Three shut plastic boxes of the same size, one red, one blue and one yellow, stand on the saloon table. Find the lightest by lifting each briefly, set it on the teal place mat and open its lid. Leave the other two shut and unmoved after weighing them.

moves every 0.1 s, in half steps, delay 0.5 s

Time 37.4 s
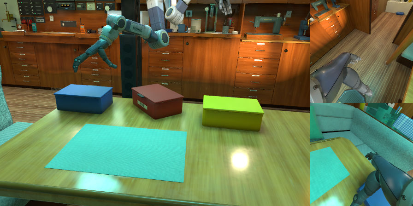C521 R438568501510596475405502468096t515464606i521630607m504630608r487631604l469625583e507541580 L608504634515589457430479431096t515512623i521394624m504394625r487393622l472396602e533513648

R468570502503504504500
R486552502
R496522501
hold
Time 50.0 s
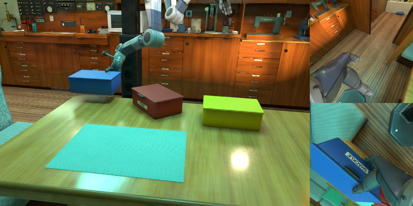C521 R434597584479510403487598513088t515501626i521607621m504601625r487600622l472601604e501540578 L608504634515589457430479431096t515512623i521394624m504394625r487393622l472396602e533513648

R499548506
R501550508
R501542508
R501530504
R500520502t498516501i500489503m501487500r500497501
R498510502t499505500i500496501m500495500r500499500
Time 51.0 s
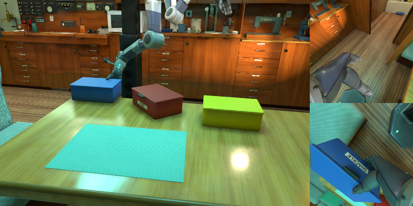C521 R434609585479510403487598513089t514501626i521608622m504601625r487600622l472601604e501543585 L608504634515589457430479431096t515512623i521394624m504394625r487393622l472396602e533513648

Rt500488495i500515491m500513494r500513494l500512491
R500502502t503475486i500517489m500520487r500522487l498516486
Rt501468478i501514491m501521485r500523485l499513489
Rt502481486i501507495l498509491
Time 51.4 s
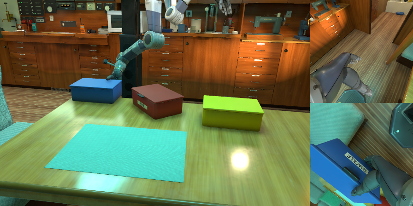C521 R434610585479509403487598512094t514495625i520607621m503601625r487600622l472601604e501543586 L608504634515589457431479431096t515512623i521394624m504394625r487393622l472396602e533513648

Rt499491491m500507494r500507493l499505494
Ri500501499l499504495
Rt499501499
Rt498501500l500501500
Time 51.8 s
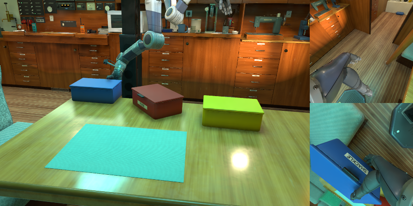C521 R434610585478509403486598512096t515482620i520623612m503616619r487615617l471614594e501543586 L608504634515589457430479431096t515512623i521394624m504394625r487393622l472396602e533513648

R499498504t499500500l500501500
R500496514
R501490526t501500500
R497472523504500501500t501500500
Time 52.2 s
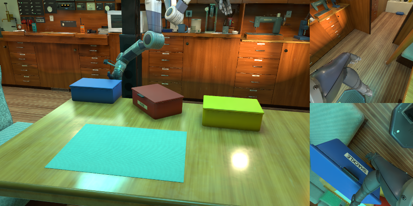C521 R434610585478509403486598512096t516463607i521629608m504630608r487630605l470623585e501543585 L608504634515589457430479431096t515512623i521394624m504394625r487393622l472396602e533513648

R489456511510502503500
R476446499515502504500
R465446493515502504500
R471460480
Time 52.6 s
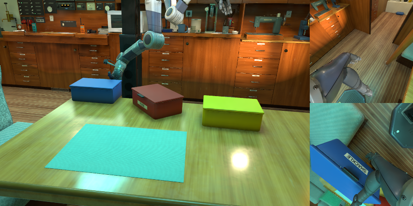C521 R435610586479509403486598512096t514464606i521630607m504630608r487631604l469625584e501543586 L608504634515589457430479431096t515512623i521394624m504394625r487393622l472396602e533513648

R484478468
R488490453500502500500
R486498439502502500500
R485500433502500500500m501499501
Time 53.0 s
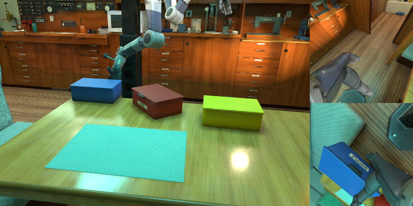C521 R432602588477515404485597519096t515464607i521630607m504630608r487631604l469625583e501542581 L608504634515589457430479431096t515512623i521394624m504394625r487393622l472396602e533513648

R485500433504500499500
R485500435m501498502
R485500435502500500500e503478465
R485500435502502500500
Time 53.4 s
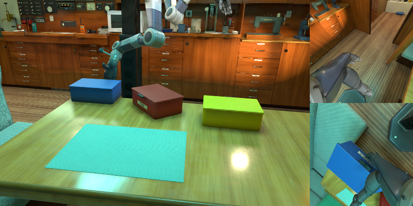C521 R428596581476519405484596523096t515464607i521630607m504631607r487631604l469625583e502539575 L608504634515589457430479431096t515512623i521394624m504394625r487393622l472396602e533513648

R486498437504502499500
R489498447
R491500465502500498500m499498501
R494500483
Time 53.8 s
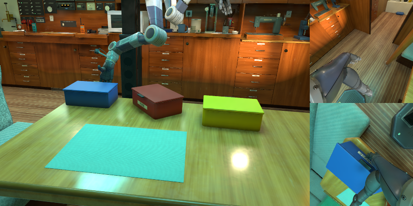C521 R425596567476522406485595526096t515464607i521630607m504631608r487631604l469625583e504535567 L608504634515589457430479431096t515512623i521394624m504394625r487393622l472396602e533513648

hold
hold
hold
R505488524
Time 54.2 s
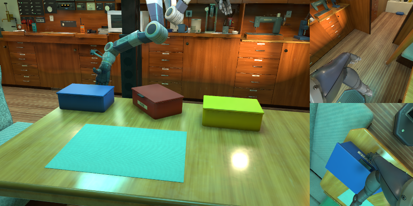C521 R422596553475525406485595529096t515464607i521630607m505631608r487631604l469625583e505531561 L608504634515589457430479431096t515512623i521394624m504394625r487393622l472396602e533513648

R512472545
R514444547504500499500m500501500
R514418530506500499500m500501499
R511404509508500499500
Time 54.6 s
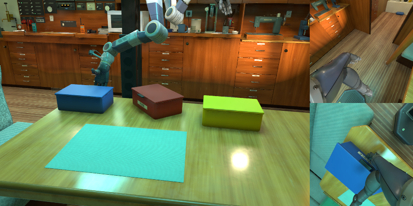C521 R421597551475525406486595529096t515464607i521630607m504630608r487631604l469625583e505530561 L608504634515589457431479431096t515512623i521394624m504394625r487393622l472396602e533513648

R509404493508500499500
R505438491
hold
hold
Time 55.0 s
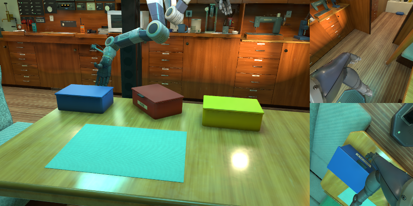C521 R424588558475527407486594531096t515464607i521630607m504630609r487631604l469625583e506530561 L608504634515589457430479431096t515512623i521394624m504394625r487393622l472396602e533513648

hold
hold
hold
hold
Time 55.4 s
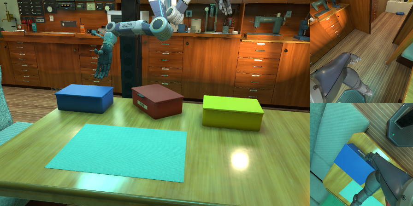C521 R426572558475532409487592536096t515464606i521630607m504630608r487631604l469625583e511526556 L608504634515589457431479431096t515512623i521394624m504394625r487393622l472396602e533513648

R500500498502496500500
R503500492504492499500
R508500485506488499500e517514518
R513500478508482501500e527524533
R518502471512478502500e530528544
R524502465514472502500e529530555
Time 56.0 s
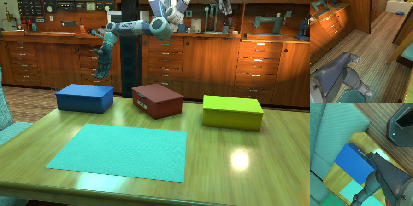C521 R426572558475531408487593535096t515464606i521630607m504630608r487631604l469625583e510526557 L608504634515589457431479431096t515512623i521394624m504394625r487393622l472396602e533513648

R529504458517468504500e527534565
R536506453519464506500e522536576
R544506448519460506500e515536583
R551508447521458507500e502534589
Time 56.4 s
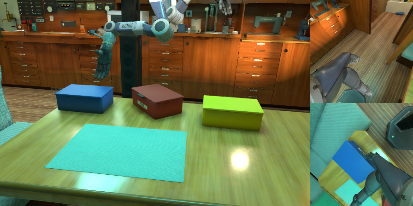C521 R428573554484536408483591538096t515464606i521630607m504630608r487631604l469625583e514529560 L608504634515589457430479431096t515512623i521394624m504394625r487393622l472396602e533513648

R560510450524456511500e490532594
R566510451522454513500e476528594
R571512454522454513500e462522590
R576516462522454515500e448518582
